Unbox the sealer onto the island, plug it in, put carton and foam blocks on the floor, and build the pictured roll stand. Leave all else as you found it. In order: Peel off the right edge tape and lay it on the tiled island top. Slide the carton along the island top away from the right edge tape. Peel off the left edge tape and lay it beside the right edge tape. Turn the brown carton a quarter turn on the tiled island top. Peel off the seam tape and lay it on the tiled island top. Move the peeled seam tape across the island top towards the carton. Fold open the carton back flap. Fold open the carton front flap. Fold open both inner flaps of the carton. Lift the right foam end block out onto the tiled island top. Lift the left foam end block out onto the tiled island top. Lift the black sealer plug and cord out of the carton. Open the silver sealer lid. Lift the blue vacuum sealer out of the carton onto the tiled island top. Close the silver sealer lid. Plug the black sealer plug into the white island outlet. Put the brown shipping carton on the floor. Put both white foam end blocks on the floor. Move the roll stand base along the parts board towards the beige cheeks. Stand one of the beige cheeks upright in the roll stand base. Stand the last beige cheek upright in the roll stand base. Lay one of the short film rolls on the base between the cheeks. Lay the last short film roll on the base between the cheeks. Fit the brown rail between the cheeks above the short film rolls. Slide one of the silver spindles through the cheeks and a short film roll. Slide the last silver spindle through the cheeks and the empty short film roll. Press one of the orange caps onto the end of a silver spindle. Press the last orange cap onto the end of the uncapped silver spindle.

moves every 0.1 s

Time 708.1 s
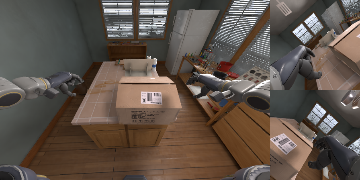C541 R574577340491590542482457588060t515509624i521584625m504584625r487585622l473587609e624554229 L426574341509590542482543412040t515491624i515416625m506456574r490460566l479460559e372551231 E500541

B500490502
hold
hold
hold
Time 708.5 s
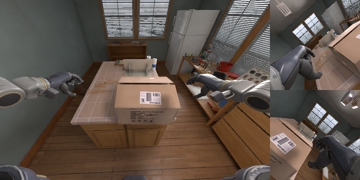C541 R574577340491590543482457588060t515509624i521584625m504584625r487585622l473587609e625554230 L426574341509590542482543412040t515491624i515416625m506456574r490460566l479460559e373551230 E500541

hold
hold
hold
hold
